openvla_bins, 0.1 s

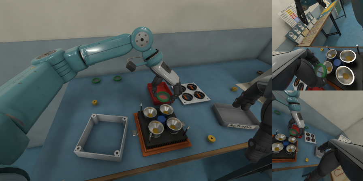R 208 65 212, 0 75 66, 46 -59 67, 96, tips 15 -12 123, 21 106 124, 4 106 125. L 108 22 436, 0 75 66, -93 -24 27, 46, tips 15 -14 124, 21 -75 125, 4 -76 125. Base. Camera 439, 0 -75 -66

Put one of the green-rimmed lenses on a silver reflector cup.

128 128 128 128 128 128 255 128 128 128 128 128 128 128 128 128 130 135 131 128 128 128 84 128 128 128 128 128 128 128 128 128 128 128 128
